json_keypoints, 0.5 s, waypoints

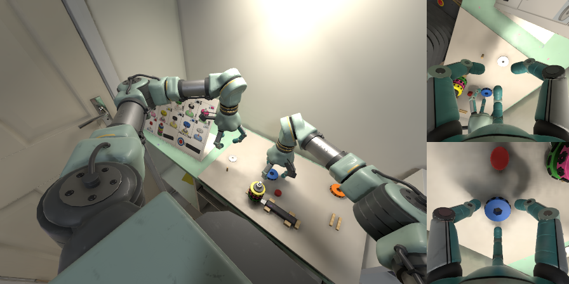R 521 133 880, 0 0 -100, -31 95 0, 68, tips 0 -42 147, 36 21 147, -36 21 147. L 441 325 981, 0 0 -100, 38 92 0, 49, tips 0 33 134, 28 -16 133, -28 -16 134. Base. Camera 85 59 1441, 50 47 -72, 69 -73 0
{"right": {"points": [520.8, 133.1, 1000.4, 534.6, 91.1, 880.4, 506.9, 174.8, 880.3], "thumb": [0.0, -42.4, 146.7], "index": [36.2, 20.9, 146.7], "middle": [-36.3, 21.0, 146.8]}, "left": {"points": [441.2, 325.2, 1100.6, 454.3, 357.0, 980.5, 427.9, 293.0, 980.7], "thumb": [0.0, 33.0, 133.9], "index": [28.2, -16.5, 133.3], "middle": [-28.0, -16.2, 133.6]}, "base": [0.0, 0.0, 0.000]}

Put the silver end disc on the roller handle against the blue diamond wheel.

{"right": {"points": [521.0, 132.8, 987.4, 535.4, 90.5, 867.6, 506.9, 174.3, 867.3], "thumb": [0.0, -42.2, 146.6], "index": [36.5, 20.7, 146.9], "middle": [-37.5, 21.1, 146.9]}, "left": {"points": [441.3, 324.9, 1100.7, 454.3, 356.6, 980.6, 427.9, 292.5, 980.8], "thumb": [0.0, 32.9, 133.9], "index": [27.7, -16.0, 133.5], "middle": [-28.0, -15.8, 133.8]}, "base": [-0.1, -0.4, 0.000]}
